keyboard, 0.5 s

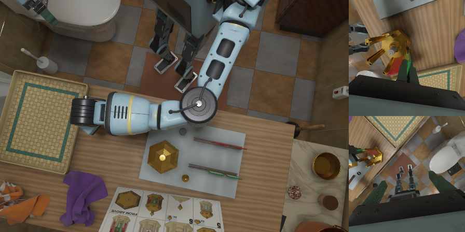R -360 600 360, 0 100 0, -73 0 68, 110. L -246 866 87, 0 100 0, -65 0 -76, 3. Base. Camera 1028, 0 99 12, 100 0 0

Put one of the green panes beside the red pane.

L> f39 z19
